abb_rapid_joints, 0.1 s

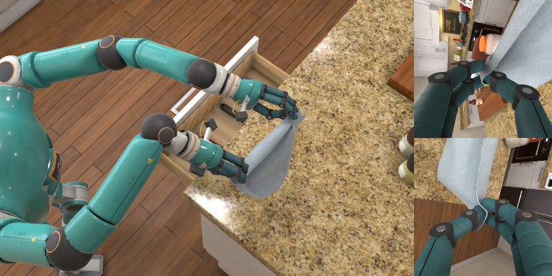R joints 151 55 -91 70 83 -86 63, 674 -181 565, 69 -19 -69, 65 -26 72, 0, tips 0 -5 147, 12 6 147, -12 6 148. L joints 131 30 -65 41 -115 44 -145, 817 -32 563, 89 -36 -29, -32 -1 -95, 0, tips 0 7 146, 12 -6 147, -12 -2 147. Torso joints 400. Camera 581 -570 1591, 3 43 -90, 100 -8 -1
T_ROB_R: MoveAbsJ [151.2,55.3,-91.2,69.6,83.3,-86.3,63.4], vmax, fine, tool0;
T_ROB_R: g_MoveTo 0.0;
T_ROB_R: Set_thumb [0.0,-4.7,146.5];
T_ROB_R: Set_index [11.5,6.0,147.4];
T_ROB_R: Set_middle [-11.5,6.0,147.9];
T_ROB_L: MoveAbsJ [131.4,30.4,-65.2,40.8,-114.6,43.7,-145.5], vmax, fine, tool0;
T_ROB_L: g_MoveTo 0.0;
T_ROB_L: Set_thumb [0.0,6.7,146.1];
T_ROB_L: Set_index [11.5,-5.9,147.5];
T_ROB_L: Set_middle [-11.5,-1.6,147.2];
Set_torso [400.2];

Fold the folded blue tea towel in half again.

T_ROB_R: MoveAbsJ [151.0,56.0,-92.3,71.6,83.5,-85.3,64.8], vmax, fine, tool0;
T_ROB_R: g_MoveTo 0.3;
T_ROB_R: Set_thumb [0.0,9.5,139.5];
T_ROB_R: Set_index [11.5,-3.5,143.2];
T_ROB_R: Set_middle [-11.5,-5.2,142.7];
T_ROB_L: MoveAbsJ [130.8,30.5,-65.3,41.3,-114.4,44.2,-145.4], vmax, fine, tool0;
T_ROB_L: Set_thumb [0.0,-17.1,132.0];
T_ROB_L: Set_index [11.5,14.0,137.5];
T_ROB_L: Set_middle [-11.5,16.9,137.0];
